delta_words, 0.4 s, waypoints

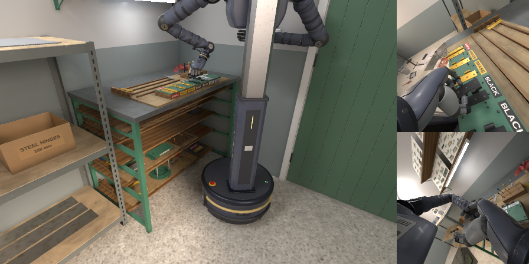R 291 93 1555, -61 -9 -79, -79 1 61, 45, tips 15 17 124, 21 77 125, 4 77 125, -12 78 122, -27 80 109. L -29 373 1494, -15 98 11, 56 0 83, 17, tips 17 -25 107, 18 -68 109, 6 -45 63, -10 -42 56, -22 -42 51. Base. Camera 1314, 1 46 89, 100 -1 0

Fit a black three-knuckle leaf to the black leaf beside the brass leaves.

R right 0 open 1t500499500i500501500m500500500r500500500l500500500 L left 10 down 17 near 5 tipnear 1 cw 3 close 15t500493498i501509496m500500500r500500500l500500500 B500500500
